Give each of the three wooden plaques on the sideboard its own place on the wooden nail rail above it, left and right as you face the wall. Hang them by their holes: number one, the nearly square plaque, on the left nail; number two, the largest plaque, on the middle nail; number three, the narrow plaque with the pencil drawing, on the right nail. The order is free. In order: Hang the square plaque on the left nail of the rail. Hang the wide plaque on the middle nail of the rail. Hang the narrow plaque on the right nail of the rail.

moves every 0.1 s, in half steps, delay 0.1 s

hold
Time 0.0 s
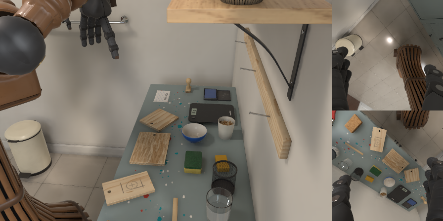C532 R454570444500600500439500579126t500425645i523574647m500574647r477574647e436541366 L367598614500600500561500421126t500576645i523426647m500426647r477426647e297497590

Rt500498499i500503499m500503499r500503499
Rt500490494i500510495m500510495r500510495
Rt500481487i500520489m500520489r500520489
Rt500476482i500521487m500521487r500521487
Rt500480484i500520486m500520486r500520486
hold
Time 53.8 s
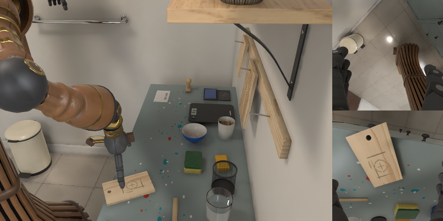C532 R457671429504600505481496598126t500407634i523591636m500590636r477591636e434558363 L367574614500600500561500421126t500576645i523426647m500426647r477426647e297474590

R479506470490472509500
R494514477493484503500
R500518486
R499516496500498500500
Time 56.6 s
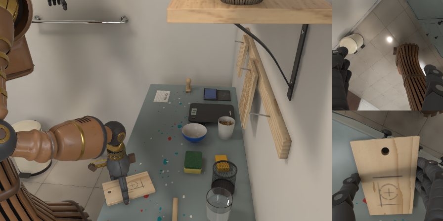C532 R457691425500600500465500594096t500443649i523557649m500557649r477557649e405595369 L367575614500600500561500421126t500576645i523426647m500426647r477426647e297474590

Rt500518499i500491500m500492500r500491500
Rt500519498i500489499m500491499r500490499
Rt500519498m500490499r500489499
Rt500521498i500488499m500489499r500488499
Rt500523498i500486500m500488500r500487500
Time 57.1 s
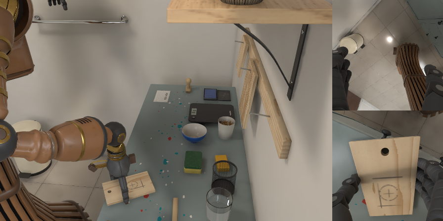C532 R457692425500600500465500594095t500443646i523555647m500555647r477555647e405595369 L367574614500600500561500421126t500576645i523426647m500426647r477426647e297474590

Rt500525498i500486500m500487500r500486500
hold
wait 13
R500496500 L500496500
R500484500e498484500 L500482500e500484500
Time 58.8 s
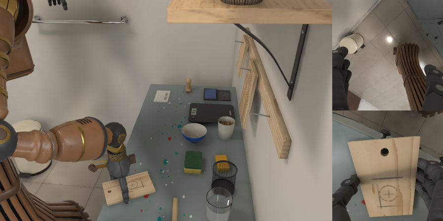C532 R457692425500600501465499594094t500443645i523555647m500555647r477555647e405594369 L367574614500600500561500421126t500576645i523426647m500426647r477426647e297474590

R500468500e498468502 L500468500e500466502
R498462498e498462502 L498462500e502460502
R498468500e498468502 L498470500e500468502
R500482500 L498484500
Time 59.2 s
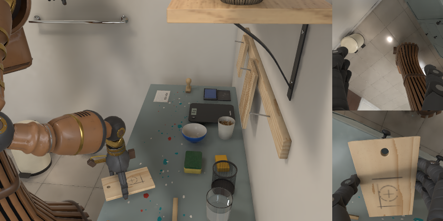C532 R457685425500600501465499594094t500443645i523555647m500555647r477555647e405587369 L367567614500600500561500421126t500576645i523426647m500426647r477426647e297466590

hold
hold
hold
hold
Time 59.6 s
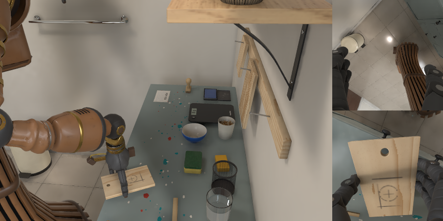C532 R457684425500600501465499594094t500443645i523555647m500555647r477555647e405587369 L367567614500600500561500421126t500576645i523426647m500426647r477426647e296466590

R498490500
R498482502
R500470500
R500460498
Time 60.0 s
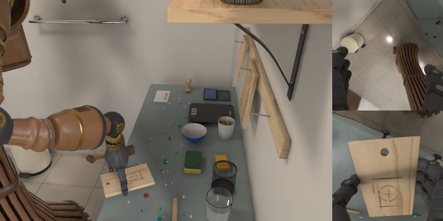C532 R457681426500600501465499594094t500443645i523555647m500555647r477555647e406585368 L367567614500600500561500421126t500576645i523426647m500426647r477426647e296466590

R500456500
R498462502
R498476502
hold
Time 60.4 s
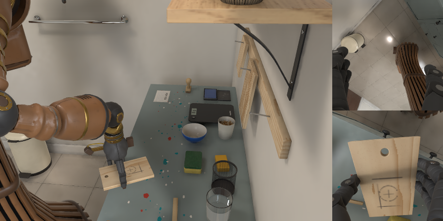C532 R457673426500600501465499594094t500443645i523555647m500555647r477555647e414574363 L367567614500600500561500421126t500576645i523426647m500426647r477426647e296466590

hold
hold
R507494495494494499500
R516486490488488496500
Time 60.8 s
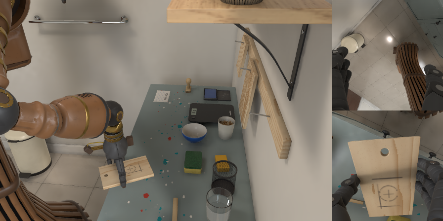C532 R457673425500600500465500594094t500443645i523555647m500555647r477555647e416572363 L367567614500600500561500421126t500576645i523426647m500426647r477426647e296466590

R526476488485480493500t500526500i500487500m500488500r500487500
R535468484479474492500
R544460477471468491500 L500500500
R551454474467462489500
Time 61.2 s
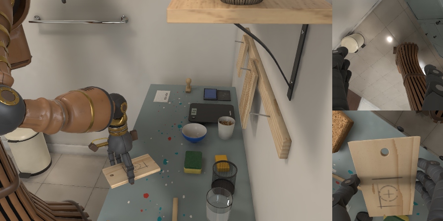C532 R465666421507598484447517583094t500443645i523555647m500555647r477555647e419572364 L367567614500600500561500421126t500576645i523426647m500426647r477426647e297466590

R556452471465460488500
R558452469463458488500
R556452467463458488500
R554450466462460488500
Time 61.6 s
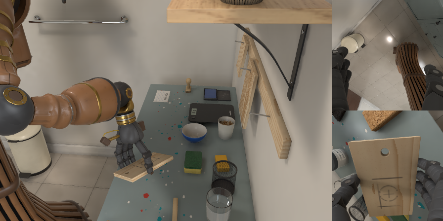C532 R478655414523590463427541555094t500443645i523555647m500555647r477555647e422573366 L367567614500600500561500421126t500576645i523426647m500426647r477426647e297466590

R554448470462460488500
R553450474461460490500
R555450475459460489500
R557450477460460487500
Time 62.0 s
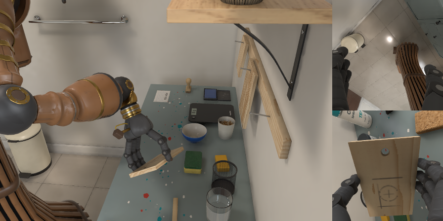C532 R489645408541576450420556521094t500443646i523555646m500555647r477555647e423574367 L367567614500600500561500421126t500576645i523426647m500426647r477426647e297466590

R556452479460462487500
R556454481459462489500
R554454483459464489500
R552456482457464489500
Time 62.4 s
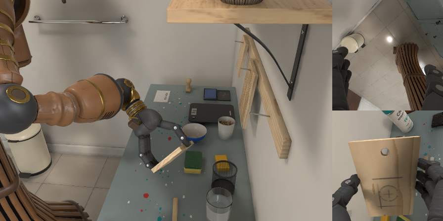C532 R502634403562556445425562479094t500443646i523555646m500555647r477555647e423573367 L367567614500600500561500421126t500576645i523426647m500426647r477426647e297466590

R549458484457464489500
R551458488457464489500
R552458492457466489500
R554458493455466489500
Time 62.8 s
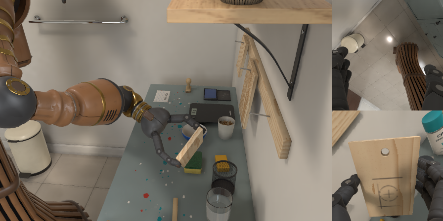C532 R515623400582530451443552436094t500443646i523555646m500555647r477555647e425567365 L367567614500600500561500421126t500576645i523426647m500426647r477426647e297466590

R552462494455466489500
R554464495455468489500
R556468493457470491500
R556472495457470491500
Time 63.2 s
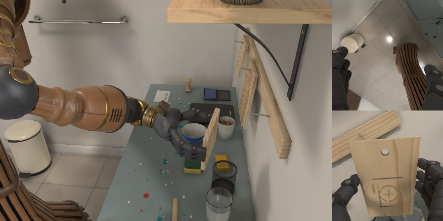C532 R528615399594509466465529411094t500443646i523555646m500555647r477555647e428561364 L367567614500600500561500421126t500576645i523426647m500426647r477426647e297466590

R549476496461472492500
R541480495467476492500
R539484496473480493500
R539488496481486495500
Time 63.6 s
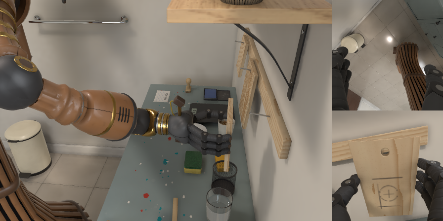C532 R538611398599497484484505401094t500443646i523555646m500555647r477555647e431558364 L367567614500600500561500421126t500576645i523426647m500426647r477426647e297466590

R536492494490492498500
R527498494
R514498498
R504498499500500500500
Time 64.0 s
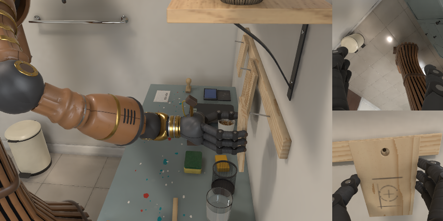C532 R544610397599495487487500401094t500443646i523555646m500555647r477555647e430561365 L367567614500600500561500421126t500576645i523426647m500426647r477426647e297466590

hold
hold
hold
hold
R504502501
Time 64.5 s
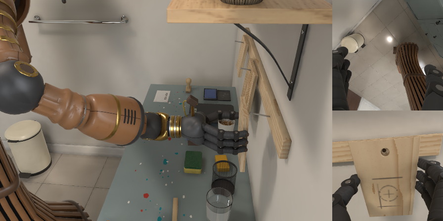C532 R545610397599495487487500401094t500443646i523555646m500555647r477555647e431561365 L367567614500600500561500421126t500576645i523426647m500426647r477426647e297466590

R508504503
R510502502
R512498502
R512498500
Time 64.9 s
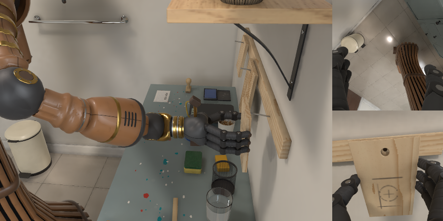C532 R547610397599495487487500401094t500443646i523555646m500555647r477555647e429564366 L367567614500600500561500421126t500576645i523426647m500426647r477426647e297466590

R512500500
R516498499
R521498497
R521500495501500506500
